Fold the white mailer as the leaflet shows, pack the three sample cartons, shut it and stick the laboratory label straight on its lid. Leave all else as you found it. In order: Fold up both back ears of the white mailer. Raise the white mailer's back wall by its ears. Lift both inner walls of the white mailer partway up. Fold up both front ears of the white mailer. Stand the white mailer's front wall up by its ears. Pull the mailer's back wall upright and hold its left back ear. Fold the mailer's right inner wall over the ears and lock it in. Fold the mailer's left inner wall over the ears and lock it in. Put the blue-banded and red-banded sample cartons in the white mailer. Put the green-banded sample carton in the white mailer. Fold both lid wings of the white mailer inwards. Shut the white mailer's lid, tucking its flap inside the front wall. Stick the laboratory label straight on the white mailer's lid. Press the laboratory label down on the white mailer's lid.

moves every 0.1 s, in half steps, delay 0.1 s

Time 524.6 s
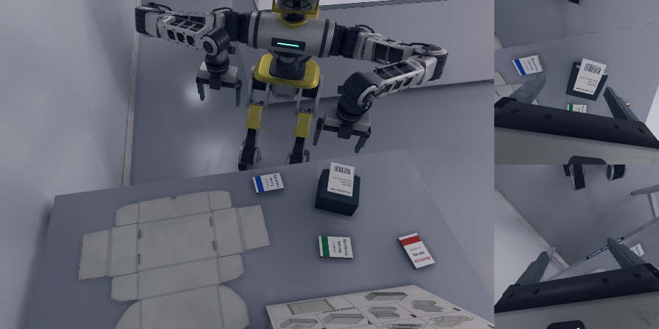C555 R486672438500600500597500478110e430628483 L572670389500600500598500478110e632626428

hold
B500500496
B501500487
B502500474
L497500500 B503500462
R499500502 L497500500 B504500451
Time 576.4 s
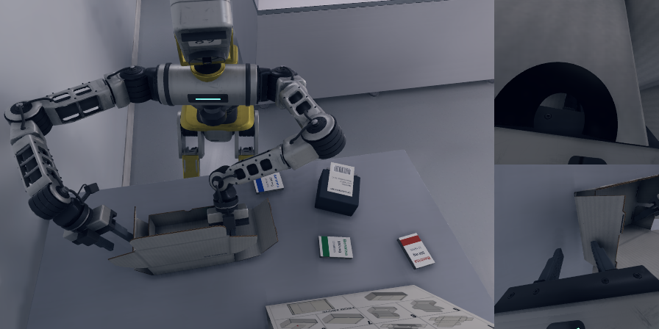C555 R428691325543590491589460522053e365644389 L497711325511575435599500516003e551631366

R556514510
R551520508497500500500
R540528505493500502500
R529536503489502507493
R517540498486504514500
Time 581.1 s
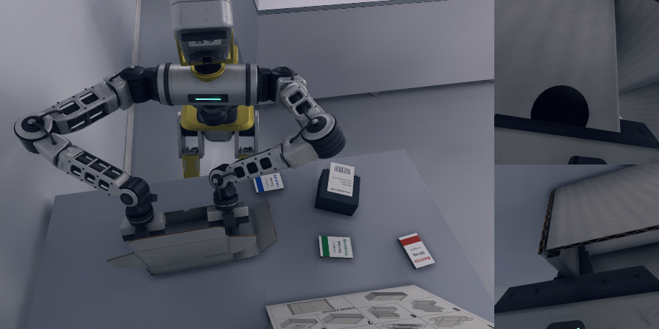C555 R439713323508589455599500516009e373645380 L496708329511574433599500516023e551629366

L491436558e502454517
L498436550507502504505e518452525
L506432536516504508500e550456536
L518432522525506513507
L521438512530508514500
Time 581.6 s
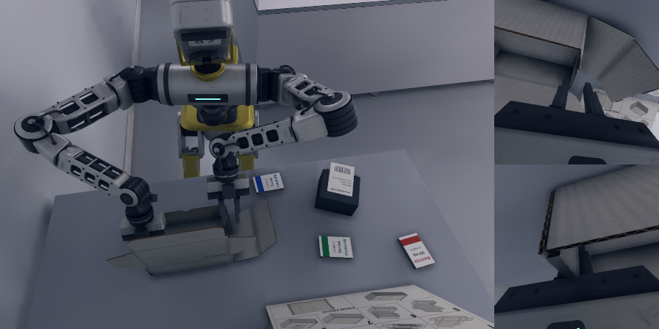C555 R439713323508589455599500516009e373645380 L497689341505581442599504514035e561618375

L529444503531508515506
L541450500531506515500
L561464501531504513505
L582482500525504507500
L597496502519502505504e574534555
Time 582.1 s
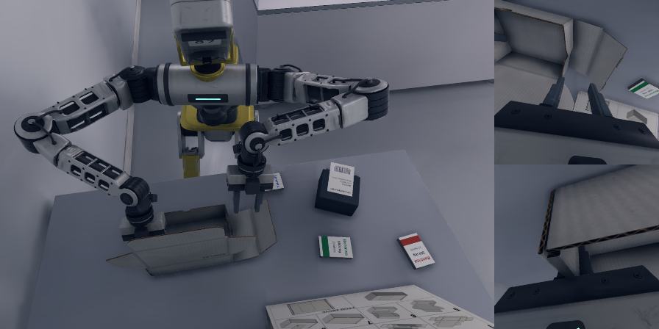C555 R439713323508589455599500516009e373645380 L512678342491594466599513511046e583622388

L601504503517500504500e564530558
L598510500516500503504
L594520499516500503500
L570540500511500506500
L533562498504502511500
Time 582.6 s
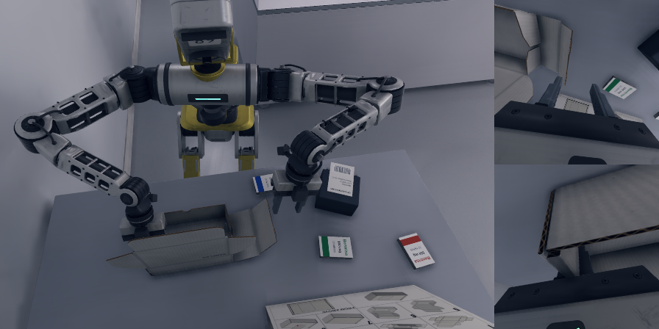C555 R439713323508589455599500516009e373645380 L537683342486597479598517512054e598632402

L508558499501502511500
L500532500
L498510499499500502500
L498502499
hold
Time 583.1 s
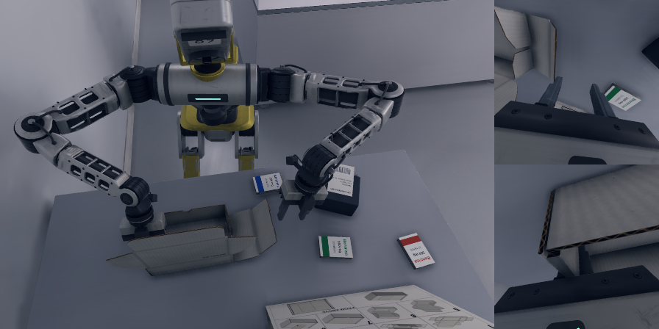C555 R439713323508589455599500516009e373645380 L537691342480596480597522511054e600637404

hold
L488530498498502509500
L475558495499502517500
L459548493498502519500
L445520491496504517500e488502477
L435492491497502513500e483488470
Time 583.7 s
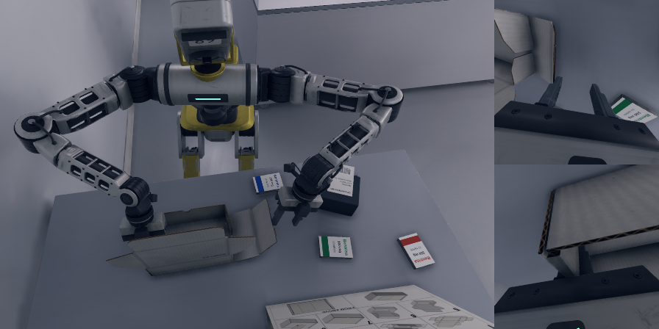C555 R439713323507589455599500516009e373645380 L531700341469593478594533509054e599640401

L435474488500502510500e475480464
L432466488499502507500
L431464490499500504500
L431474490
L429484488
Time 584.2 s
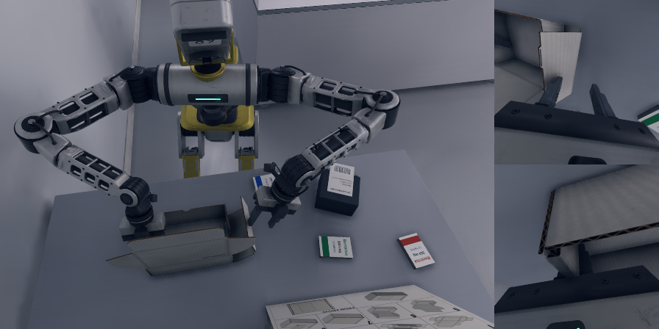C555 R439713323508589455599500516009e373645380 L512692338463590478591540508053e591635390

L432496488
L436504489e453484459
L441512490
L445518491497500500500
L458528494494500498500
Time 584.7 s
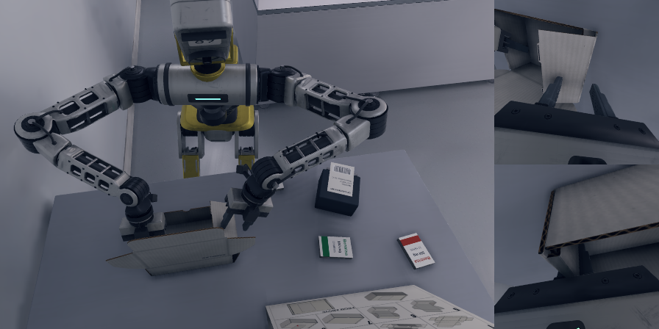C555 R439713323507589455599500516009e373645380 L495693335463590478591540508054e578631378

L471536494492498491494
L485540493490496481500
L496540492486494473484
L505538494487492469500e444478477
L506538492486492470490e440482479
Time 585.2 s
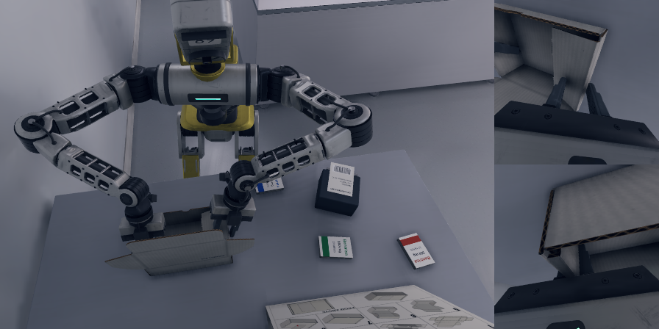C555 R438713323506589455599501515010e373645380 L490701333479592467597525508037e565628372

L512536489482490472485e446490481
L512536489482490475490e448498481
L512536492487492479490e456502484
L515540494493492484490
L511534496499496492492
